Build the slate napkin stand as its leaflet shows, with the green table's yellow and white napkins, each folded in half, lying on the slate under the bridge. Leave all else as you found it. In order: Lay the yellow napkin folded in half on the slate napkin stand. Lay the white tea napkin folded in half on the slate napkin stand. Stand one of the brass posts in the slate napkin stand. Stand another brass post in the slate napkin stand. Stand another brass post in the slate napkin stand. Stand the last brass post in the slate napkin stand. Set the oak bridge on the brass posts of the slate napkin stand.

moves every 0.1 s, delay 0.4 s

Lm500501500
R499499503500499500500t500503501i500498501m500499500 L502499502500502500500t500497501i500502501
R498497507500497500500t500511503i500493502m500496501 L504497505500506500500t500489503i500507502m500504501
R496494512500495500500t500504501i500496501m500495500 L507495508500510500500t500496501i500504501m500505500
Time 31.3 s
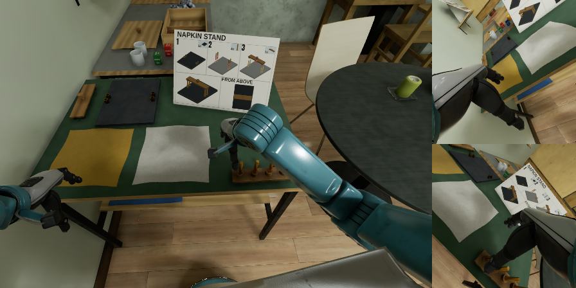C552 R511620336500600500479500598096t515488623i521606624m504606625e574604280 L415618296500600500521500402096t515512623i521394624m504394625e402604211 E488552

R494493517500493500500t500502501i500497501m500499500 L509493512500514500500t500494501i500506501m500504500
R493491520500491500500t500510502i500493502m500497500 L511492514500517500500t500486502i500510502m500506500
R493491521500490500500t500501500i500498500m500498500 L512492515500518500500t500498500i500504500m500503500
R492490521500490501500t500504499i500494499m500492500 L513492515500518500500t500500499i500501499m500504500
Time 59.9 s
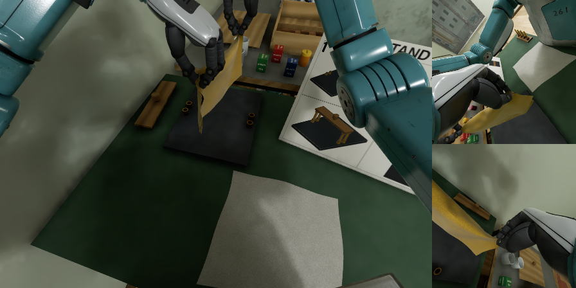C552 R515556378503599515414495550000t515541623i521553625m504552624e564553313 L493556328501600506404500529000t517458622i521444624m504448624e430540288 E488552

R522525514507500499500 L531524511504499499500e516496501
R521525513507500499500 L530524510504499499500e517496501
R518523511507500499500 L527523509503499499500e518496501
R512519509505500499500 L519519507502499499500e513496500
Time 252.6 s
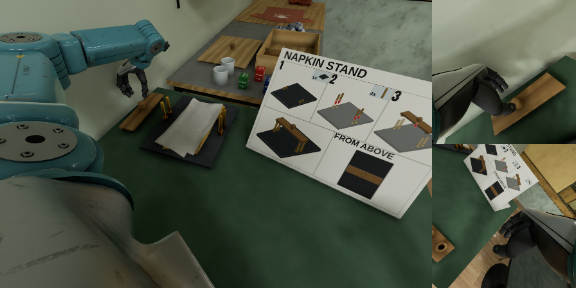C546 R609581241500600500519500598030t515525624i521569626m504570625e600579163 L431602407500600500596500473040t515481624i521426626m504426626e420543337 E551546

L500514500t500498500i500501500m500501500
L500508500
hold
Lt500501500
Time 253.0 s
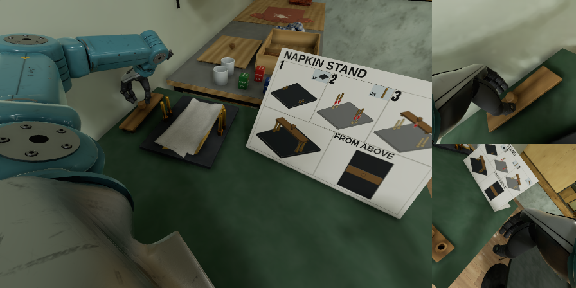C546 R609581241500600500519500598030t515525624i521569626m504570625e600579163 L433608406500600500596500472038t515480624i521427626m504427626e421544337 E551546

L500500500t500498500i500503500m500503500
Lt500496500i500506500m500506500
hold
Lt500496500i500506500m500506500
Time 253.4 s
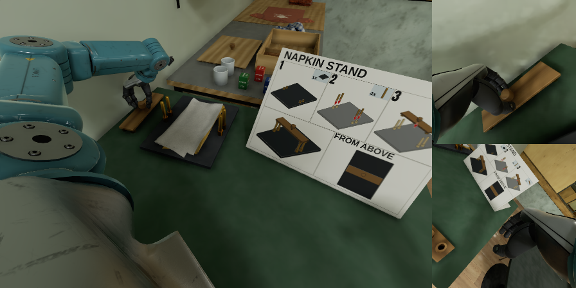C546 R609581241500600500519500598030t515525624i521569626m504570625e600579163 L433612406500600500596500471035t515478624i521428626m504428626e421545338 E551546

Lt500496500i500501500m500506500
Lt500496500m500506500
Lt500496500m500506499
Lt500499500i500503499m500501499
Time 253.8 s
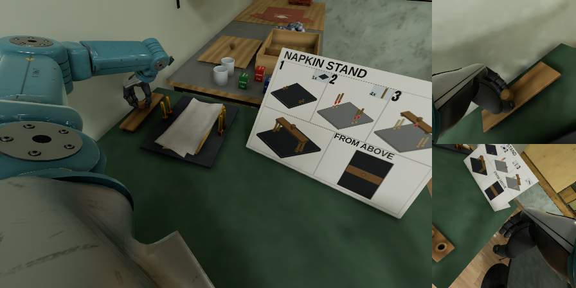C546 R609581241500600500519500598030t515525624i521569626m504570625e600579163 L433612406500600500596500471026t515474624i521433626m504434626e421545337 E551546

Lt500494498i500506498m500503498
Lt501488497i500510498m500504498
Lt501487496m500505498
Lt501490498i500507499m500503499
Li499507498
hold
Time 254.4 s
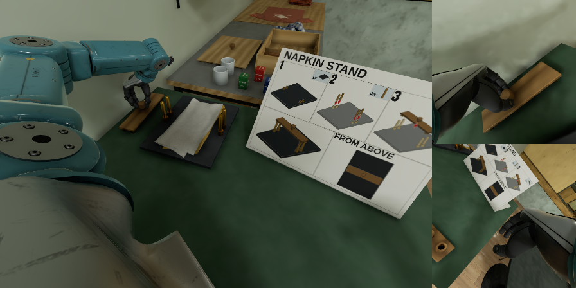C546 R609581241500600500519500598030t515525624i521569626m504570625e600579163 L433612406500600500596500471020t515471624i521435625m504438625e421545337 E551546

hold
L500489500
L502478500500501500500
L507470498501507500500
L513467497501512500500t501490497
L518467496500516500500t501488496i500508497m501503499
L521469496499518500500t501486496i500509497m501504499
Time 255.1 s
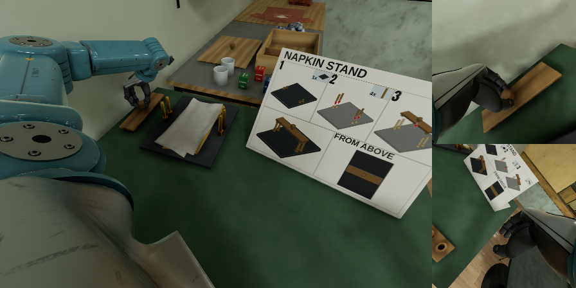C546 R609581241500600500519500598030t515525624i521569626m504570625e600579163 L433611406500600500596500471018t515471624i521435626m504439625e421545337 E551546

L521472496500519500500t501486496i500510497
L521474496500519500500i499510497m500504498
L520477495500519500500
L520481493500518500500e494500497
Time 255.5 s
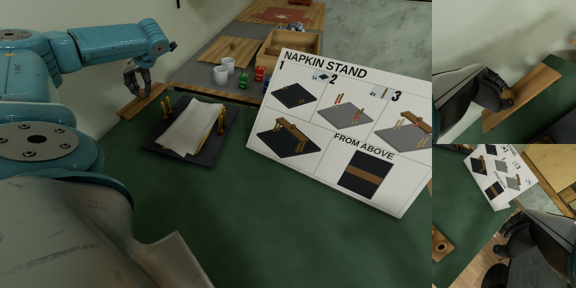C546 R609581241500600500519500598030t515525624i521569626m504570625e600579163 L438597405500600501590500457018t515470624i521435625m504439625e417541335 E551546

L520486492500518500500
L520490492500519500500
L519494491499519500500
L519497490499518500500
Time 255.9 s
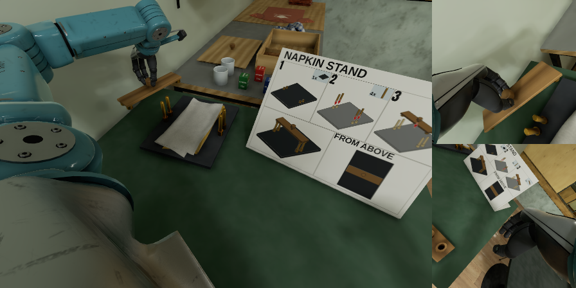C546 R609581241500600500519500598030t515525624i521569626m504570625e600579163 L447586403500600501575501433018t515470624i521435625m504440625e415539333 E551546

L520498490500519500500
L520498490500519499500
L519498490500518499500
L519498490500518500500
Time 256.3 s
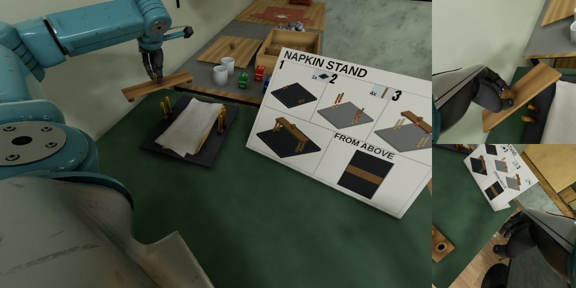C546 R609581241500600500519500598030t515525624i521569626m504570625e600579163 L455582399499600500554501416018t515470624i521435625m504440625e412538331 E551546

L519498489500519500500
L519498489500519500500
L519498490499519500500
L520498490499519500500
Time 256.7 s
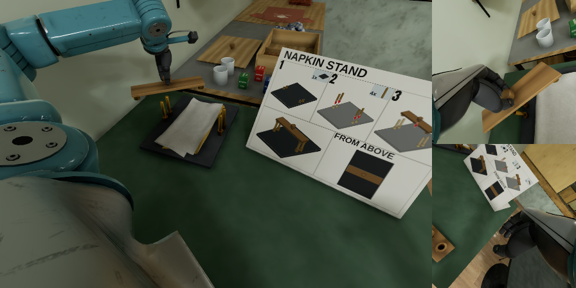C546 R609581241500600500519500598030t515525624i521569626m504570625e600579163 L464581395500600501529501404018t515470624i521435625m504440625e410537329 E551546

L520498490500518499500
L519498490500518499500
L518498491500518500500
L516501492500516500500
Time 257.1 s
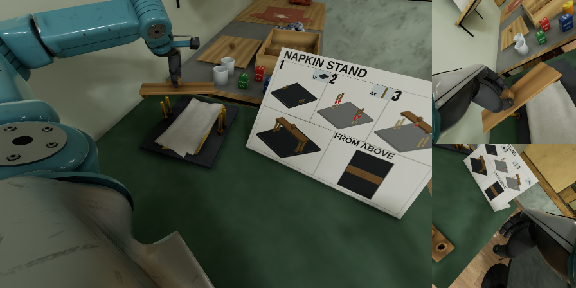C546 R609581241500600500519500598030t515525624i521569626m504570625e600579163 L472580390499600500501500400018t515470624i521435625m504440625e409537328 E551546

L509509496500510500500
L502516500
L499513501
hold
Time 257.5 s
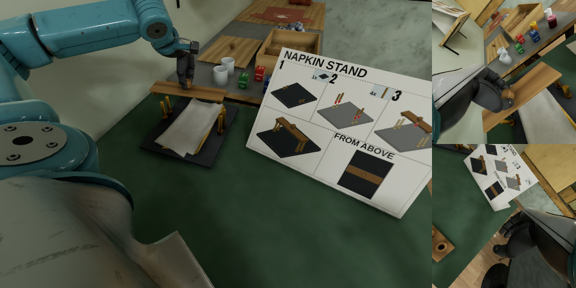C546 R609581241500600500519500598030t515525624i521569626m504570625e600579163 L480580386499600501474500403018t515470624i521435625m504440625e409537328 E551546

hold
hold
hold
hold
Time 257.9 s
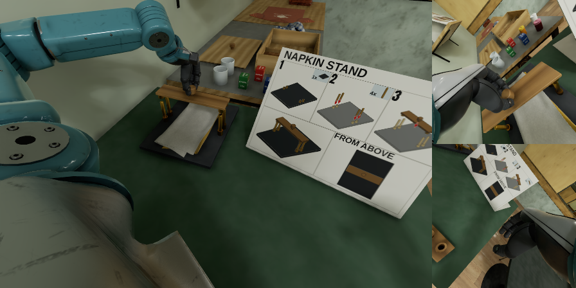C546 R609581241500600500519500598030t515525624i521569626m504570625e600579163 L482584385499600501466500406018t515470624i521435625m504440625e409537328 E551546

hold
Lt500486495m500503499
hold
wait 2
L500501500
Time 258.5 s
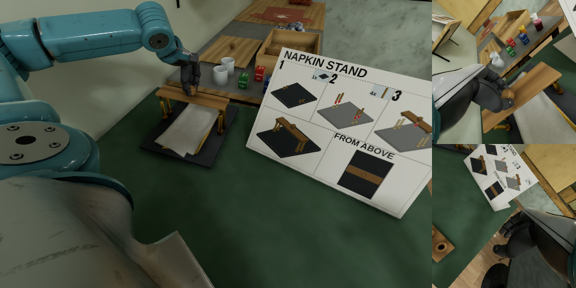C546 R609581241500600500519500598030t515525624i521569626m504570625e600579163 L482585385499600501466500406018t515470624i521435625m504440625e409537328 E551546

L499503500499501499500
L498504500499501498500e498502498
L497504500499500498500e498503498
L498504500
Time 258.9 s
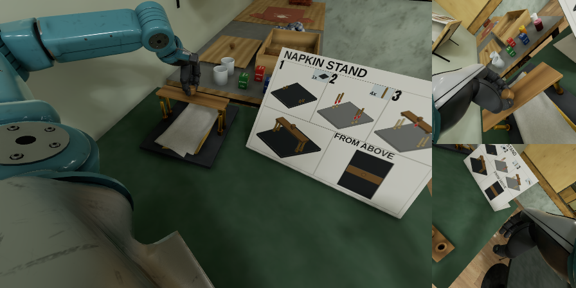C546 R609581241500600500519500598030t515525624i521569626m504570625e600579163 L482585385500600501466500406017t515470623i521435625m504439625e409537328 E551546

L499506499
L500506499
L500506500
L500507500
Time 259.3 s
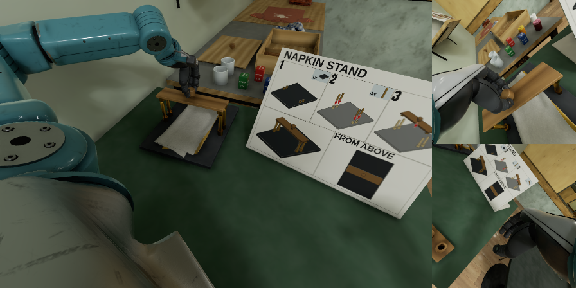C546 R609581241500600500519500598030t515525624i521569626m504570625e600579163 L482587385502600499465500406017t514470623i521435625m504439625e408537327 E551546

L500499500
L500499500t502486496
hold
hold
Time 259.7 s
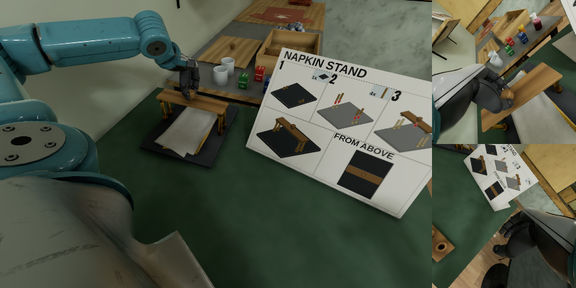C546 R609581241500600500519499598030t515525624i521569626m504570625e600579163 L481588386502600500465501406017t515470623i521435625m504440625e408537327 E551546

hold
hold
hold
L500498500
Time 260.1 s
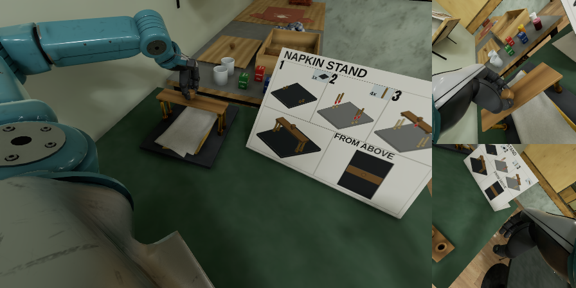C546 R609581241500600500519500598030t515525624i521569626m504570625e600579163 L481588385502600499465500406017t515470623i521435625m504439625e408537327 E551546

L500497500
L500497500499499500500
L500499500498498499500
hold
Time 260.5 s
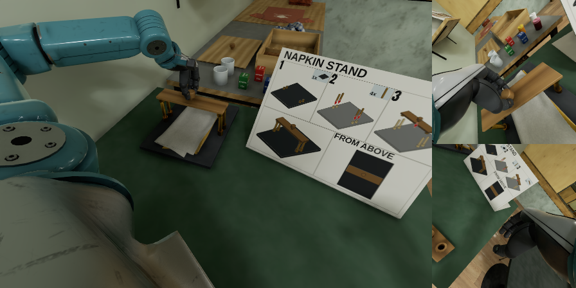C546 R609581241500600500519500598030t515525624i521569626m504570625e600579163 L481588385502600499465500406017t515470623i521435625m504439625e408537327 E551546

hold
L500502500
L500504499
L500506499
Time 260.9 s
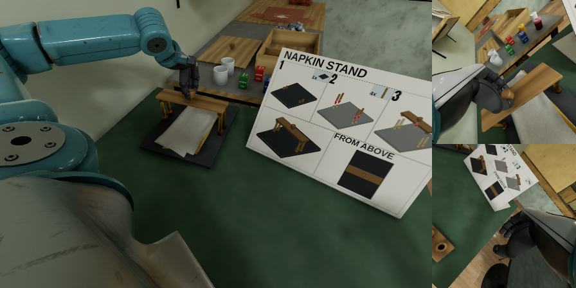C546 R609581241500600500519500598030t515525624i521569626m504570625e600579163 L481588385502600497467498406017t515470623i521435625m504439625e408537327 E551546

L499506500
L499505500
L500504500
L500503500
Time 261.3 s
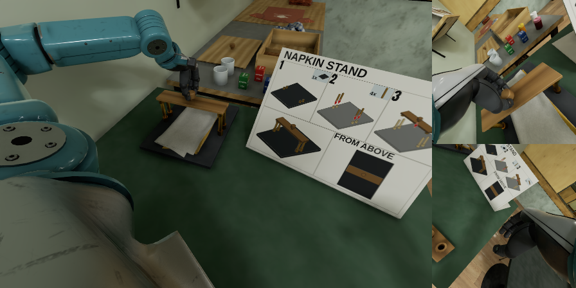C546 R609581241500600500519500598030t515525624i521569626m504570625e600579163 L482589385503600497467498406017t515470623i521435625m504439625e408537327 E551546

hold
hold
hold
L500501500
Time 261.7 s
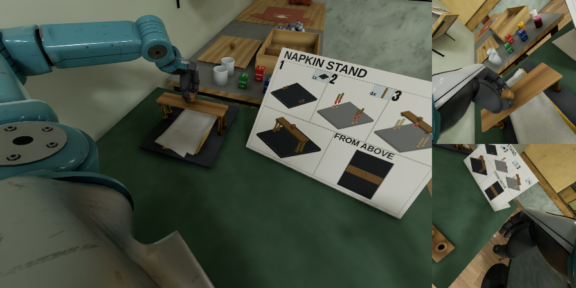C546 R609581241500600500519500598030t515525624i521569626m504570625e600579163 L481591385503600497467498406017t515470623i521435625m504439625e408537327 E551546

L500502500
hold
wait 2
L500500500
Lt503486496i499511497
